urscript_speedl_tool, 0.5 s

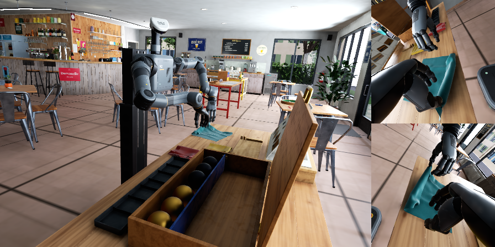R 115 409 1505, -7 100 4, 68 2 73, 31, tips 17 23 124, 26 71 124, 6 71 124, -15 71 121. L 189 408 1683, -7 100 3, -3 -4 100, 36, tips 17 -20 123, 26 -73 124, 6 -73 124, -15 -73 121. Base. Camera 495, 1 26 97, 100 -6 0

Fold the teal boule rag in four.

speedl(in_tool([-0.071, 0.029, -0.008, -0.03, -0.03, 0.57]), a=5) # right
rq_move(165) # right
set_thumb([0.000, 0.000, 0.000]) # right
set_index([0.000, 0.002, 0.000]) # right
set_middle([0.000, 0.002, 0.000]) # right
set_ring([0.000, 0.002, 0.000]) # right
speedl(in_tool([-0.060, -0.044, -0.016, 0.05, -0.02, -0.53]), a=5) # left
rq_move(129) # left
set_thumb([0.000, 0.008, 0.000]) # left
set_index([0.001, -0.010, 0.000]) # left
set_middle([0.000, -0.008, 0.000]) # left
set_ring([-0.001, -0.008, 0.000]) # left
set_base([0.000, 0.000, 0.000])
